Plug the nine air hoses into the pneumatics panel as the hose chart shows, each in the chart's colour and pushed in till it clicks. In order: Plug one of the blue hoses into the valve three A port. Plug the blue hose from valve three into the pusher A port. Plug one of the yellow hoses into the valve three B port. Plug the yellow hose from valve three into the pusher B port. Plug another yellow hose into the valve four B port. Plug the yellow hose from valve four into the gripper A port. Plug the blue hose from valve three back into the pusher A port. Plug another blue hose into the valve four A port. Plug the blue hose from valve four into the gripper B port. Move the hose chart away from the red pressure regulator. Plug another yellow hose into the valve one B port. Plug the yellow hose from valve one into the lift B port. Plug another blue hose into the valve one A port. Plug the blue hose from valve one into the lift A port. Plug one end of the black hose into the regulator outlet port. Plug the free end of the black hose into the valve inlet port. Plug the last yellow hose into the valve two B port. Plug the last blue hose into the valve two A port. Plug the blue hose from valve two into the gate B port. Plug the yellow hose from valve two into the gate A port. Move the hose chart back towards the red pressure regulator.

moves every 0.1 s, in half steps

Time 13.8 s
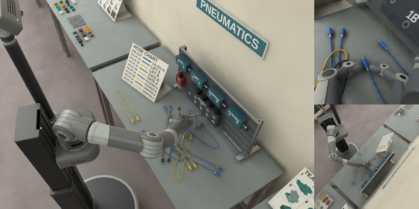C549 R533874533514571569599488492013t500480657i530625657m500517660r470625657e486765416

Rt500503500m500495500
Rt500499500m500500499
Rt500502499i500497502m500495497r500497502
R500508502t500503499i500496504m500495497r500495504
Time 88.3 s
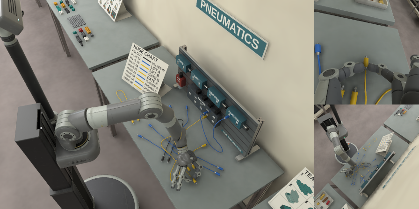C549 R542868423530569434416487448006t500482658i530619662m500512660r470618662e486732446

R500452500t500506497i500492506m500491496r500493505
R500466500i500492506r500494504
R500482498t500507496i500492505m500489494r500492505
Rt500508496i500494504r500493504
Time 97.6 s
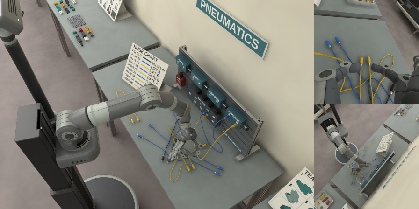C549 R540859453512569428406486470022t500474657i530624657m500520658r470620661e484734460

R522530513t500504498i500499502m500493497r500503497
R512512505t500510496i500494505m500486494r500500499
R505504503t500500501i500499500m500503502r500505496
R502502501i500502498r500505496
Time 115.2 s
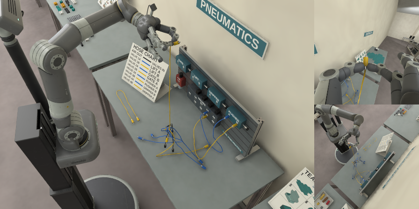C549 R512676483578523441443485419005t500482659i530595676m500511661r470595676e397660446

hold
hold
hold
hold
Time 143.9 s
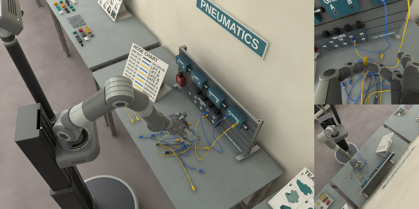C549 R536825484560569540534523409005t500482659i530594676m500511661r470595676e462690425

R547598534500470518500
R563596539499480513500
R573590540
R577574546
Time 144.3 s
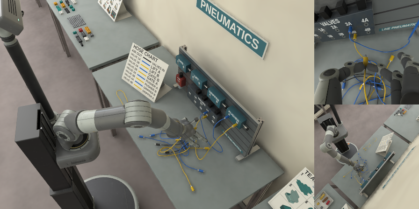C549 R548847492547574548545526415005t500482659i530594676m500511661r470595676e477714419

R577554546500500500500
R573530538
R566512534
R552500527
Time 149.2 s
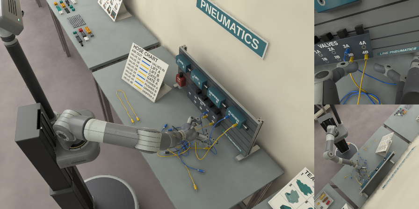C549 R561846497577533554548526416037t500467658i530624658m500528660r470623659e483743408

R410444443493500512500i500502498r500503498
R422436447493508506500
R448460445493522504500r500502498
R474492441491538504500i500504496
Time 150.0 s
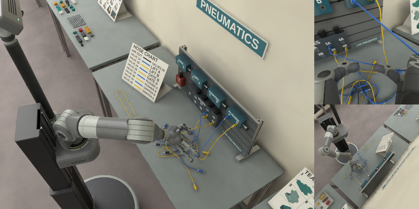C549 R543839471587548512505516401034t500470658i530618663m500528660r470625657e478724408

R498538431489562513500i500509491
R494540423491566514500i500517484
R493538419495568514500i500520481
R502534432495566514500i500507493
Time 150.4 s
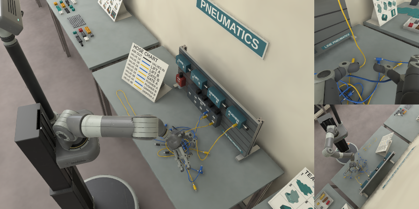C549 R543847454578556470461506408034t500470658i530623658m500528660r470625657e483729416

R504536437496564517500i500504496e517532535
R506534437496564517500i500502498e514534525
R506532431498564517500t500505500i500501499m500495500e512538518
R504532431500562518500
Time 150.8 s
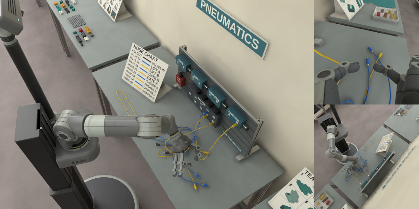C549 R543855439548563439423497436033t500470658i530623659m500527660r470625657e486737421

R505532435502558518500m500495500
R506530439504554516500t500500499m500497499
R506524449505546511500t500506497i500500499m500488495r500495504e505544495
R502516467504530507500t500499499i500503497m500498499r500499500e503532493
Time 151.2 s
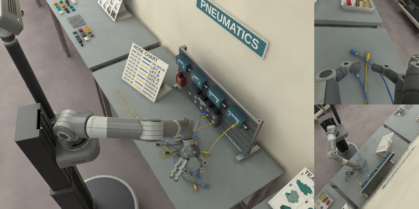C549 R543861425513568428405488472022t500474657i530621661m500520659r470624658e487745422

R500508482501516504500t500506498i500501499m500490496r500496503
R500502492500506502500t500500502m500506503r500503498
Rt500500501i500503497r500503498
Ri500505496m500507503
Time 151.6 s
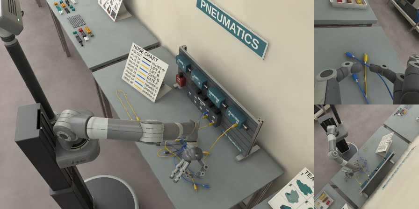C549 R543862423506569428403486479019t500477657i530619662m500519659r470625657e487748422

hold
Ri500508493r500501499
Ri500505496
hold
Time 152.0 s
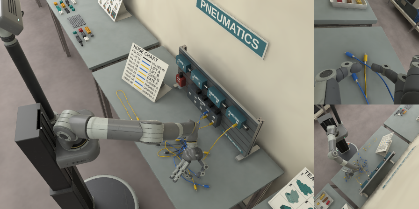C549 R543862423506569428403486479022t500476657i530624657m500522660r470623658e487748422

hold
R503512485500504500500
R503528470500506500500
R504542464500506500500
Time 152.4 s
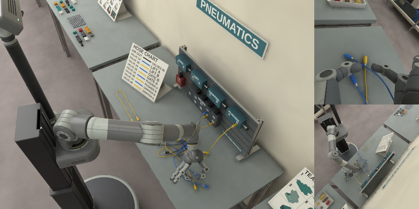C549 R544865420504569428403486481022t500476657i530625657m500522660r470623658e487750421

R505546468500506500500
R502540481e501538496
R501528496e500530498
R500514500
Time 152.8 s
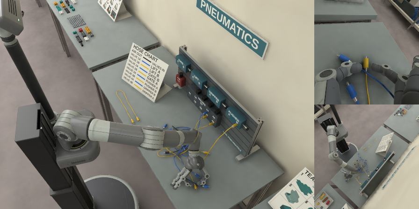C549 R544873415502569427402486484022t500476657i530625657m500522660r470623658e488758420

Rt500499501
Rt500504501m500495500
hold
Rm500495500
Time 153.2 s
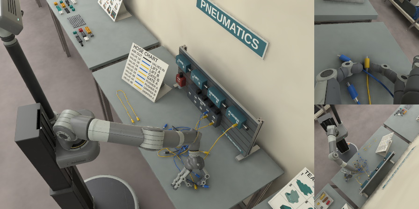C549 R545874415503569427402487484017t500479657i530625657m500519660r470623658e487758420

Rt500498501m500495500
Rm500495500
Rt500498501m500499500
Rt500502500i500498502m500495497r500500499
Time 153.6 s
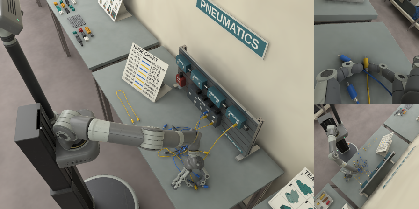C549 R544874415503569427402487484012t500478656i530625657m500514660r470623658e487758420

Rt500503500i500496503r500499501
Ri500496504m500496498r500499501
Rt500503500m500497499r500499500
Rt500503500i500496503m500496499r500499501
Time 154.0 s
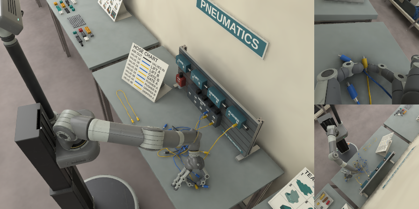C549 R545874415503569427402487484008t500480656i530621660m500512658r470621660e487758420

Rt500504499i500497502m500495498
R496502501t500505499i500498502m500494497r500495504
R496494501i500497502m500493497r500498502
R498476500t500506498i500496503m500492496
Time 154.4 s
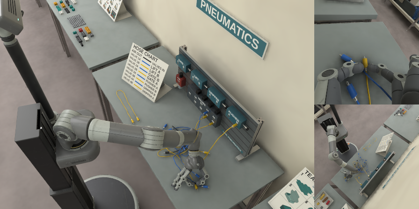C549 R544873415502569428402486484007t500481657i530618662m500511659r470618662e487757420

R500454498t500507498i500498502m500491496r500498501
R500448500t500507497i500496503m500490495
R498456500t500508497i500495504r500496503
R500472500t500509496i500496503m500488494r500492505
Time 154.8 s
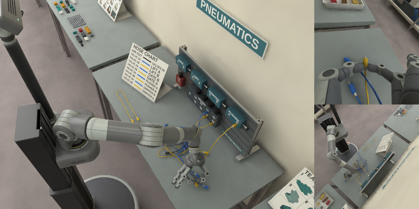C549 R544863415503569428402486483006t500481658i530613666m500511659r470616664e487748419

Rt500509495i500496503r500492505
Rt500510495m500486493r500492505
Rt500510494i500497502m500485492r500492505
Rt500511494r500492505
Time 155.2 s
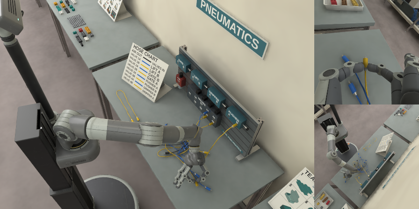C549 R544862415502569428402486484006t500482659i530610669m500511660r470607670e487747419

Rt500512493i500498501m500484490r500492505
Ri500497502r500493504
Ri500496502r500494503
hold
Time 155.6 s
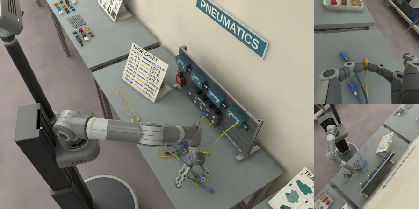C549 R544862415502569427402486484006t500482659i530606671m500511660r470598675e487748419

hold
Ri500496502r500498501
Ri500495503
R500504500e499506496
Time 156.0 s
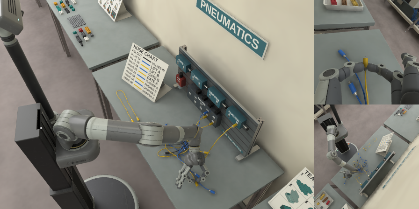C549 R544862415502569427402486484006t500482659i530602673m500511660r470595676e487748419

R500514500e501518498
R500528500
R500544502
R499552502
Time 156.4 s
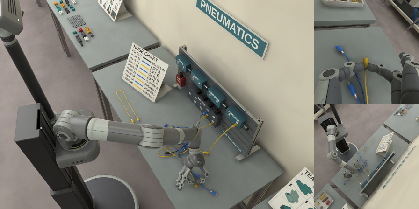C549 R544868415502569427402486484006t500482659i530599675m500511660r470595676e487753420

R500538500t500513492m500481489
R498524500t500509495m500487493
R494522499t500502499m500497499
R494518499t500499500m500501500
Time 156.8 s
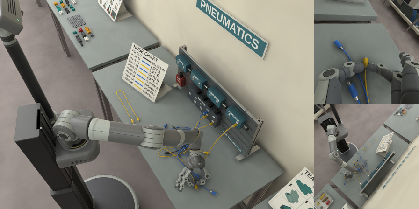C549 R545872415500568427403482483006t500482659i530599675m500511660r470598675e488758422

Rt500497500m500503500
Rt500496500m500504500
Rt500494500i500503498m500507500r500501500
Rt500498499i500514491r500511494
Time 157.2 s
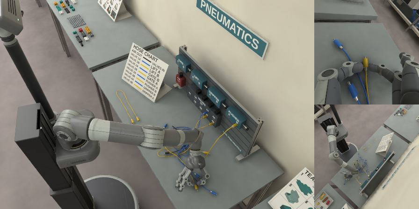C549 R545872415499569427403481483013t500478659i530599675m500515660r470598675e488758422

Rt500500499i500519487r500523485
Ri500519487m500502500r500522485
Rt500502500i500513490r500516487
Rt500502500i500508494r500511491
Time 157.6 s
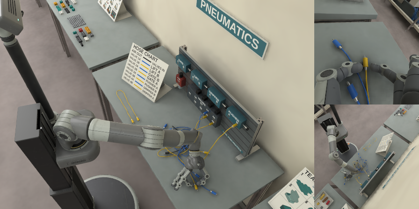C549 R544874415502569427402485484018t500478658i530620661m500519660r470623659e488758421

R498506499i500504496r500503497
hold
R496508499
Ri500501499
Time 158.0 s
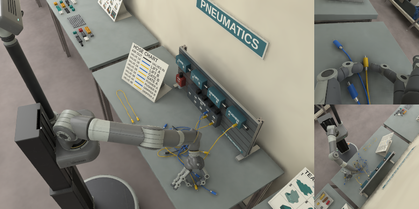C549 R545874415503569427402487484017t500479657i530624657m500519660r470623658e488757421

Rt500502501m500498500r500502498
Rt500504501m500495500
hold
Rt500504501m500495500
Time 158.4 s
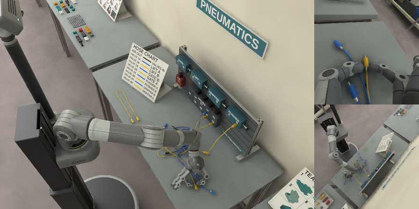C549 R545874415503569428402487484011t500481657i530624657m500515660r470623659e488757421

Rt500504500m500495500
Rm500495500
Rt500502499i500499501m500495497r500501499
R496500499t500503499i500497503m500494497r500499500
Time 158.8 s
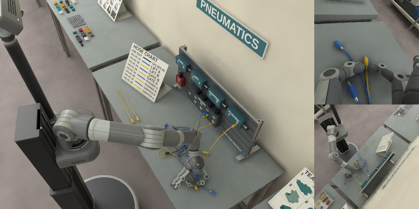C549 R545874415503569428402487484007t500483658i530624657m500513661r470623659e488757421

R496492499i500496504r500499501e501496494
R498472499t500504498i500495504m500494497
R500452500i500495504m500493497r500501499
R500448500t500505497m500492496
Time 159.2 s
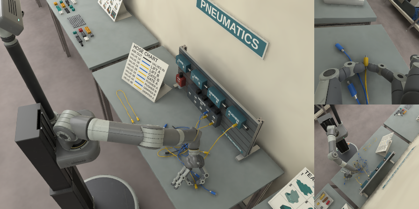C549 R544868415503569428402486483006t500482658i530619662m500512660r470621661e487752419

R500460500i500496503r500498501e498476492
R500476500t500506496i500493505m500491495r500495504
Ri500493505m500490495r500493505
Rt500507496i500493505m500489494r500492506
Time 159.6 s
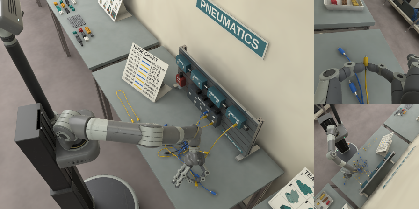C549 R544862415502569428402486483006t500482658i530613666m500512660r470616664e487748418

Rt500508496i500493504r500493505
Ri500494504m500488493r500493505
Rt500509495i500495503m500487493r500494504
Ri500495503m500486492
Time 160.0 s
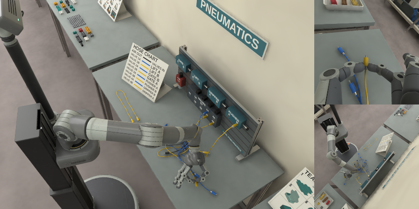C549 R544862415502569427402486484006t500483659i530606671m500512660r470608670e487748418

hold
R499494506496496501500t500510494i500495502m500485491r500497502
R498486517494490499500i500496502m500484491r500496502
R495472538485480499500t500511493i500496502m500484490r500496502
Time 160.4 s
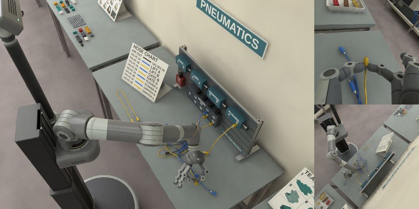C549 R544861416504567426403485482006t500483659i530601673m500512660r470605672e487747420

R491458558478468501500i500496502m500483490r500497502
R489442577471454499500t500512493m500482489r500496502e503460565
R487432592466446496500i500497501e499456574
R488430595466440494500t500513492i500499500m500481488r500499500e496456577
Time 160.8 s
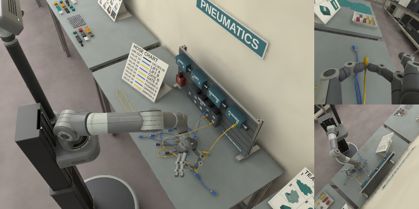C549 R543848433532551420414480453006t500483659i530596675m500512660r470599675e487738433

R492432596468436493500i500501500m500480488r500499500e491456566
R497438593473436492500i500504499m500480487r500500499e489460550
R503444590480436492500t500514491i500505498m500479486r500502499e490462525
R509448588485434495500t500515491i500505498r500504498e488462503
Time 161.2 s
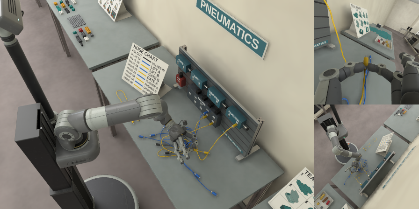C549 R543834454571533437444471422006t500483659i530599675m500512660r470599674e485729443

R512452586487434497500t500515490i500504498m500478485r500504498e489462486
R515454587490434500500i500503498m500477485e485456473
R515454591491436506500t500516489m500477484e480446466
R510452594491442513500
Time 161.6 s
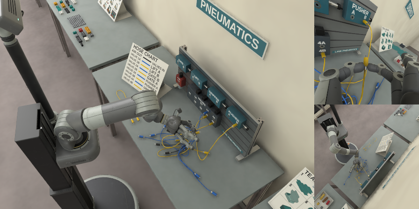C549 R546823475592531476488464408006t500483659i530603672m500512660r470603672e482719439

R507450599488448519500t500517489m500475483
R504452604484456526500i500499500r500499500
R498452603479464534500
R502454602479472534500t500518488i500498501m500474482r500499501e454434523
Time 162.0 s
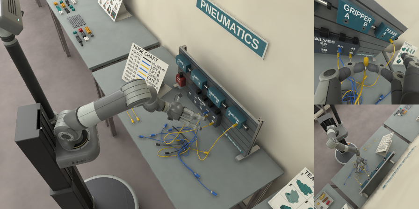C549 R547813498588547501525454415006t500483659i530602672m500512660r470602672e472701440

R514460595480480529500m500473481r500499501e471462532
R534474580484486520500e489490533
R552486562t500519487i500498501m500472480r500498501e508514527
R552498539499498504500e516524517
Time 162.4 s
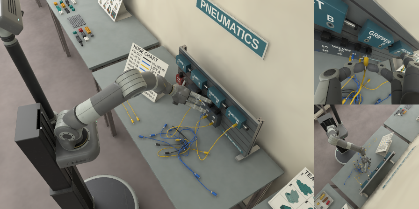C549 R553808516580559504541449424005t500483659i530601673m500511660r470601673e470698448

R542500521t500520486i500497501m500471479r500497501
R525500509
R511498504t500521485i500498501m500470477r500498501
Rt500518488i500497502m500474482r500497502
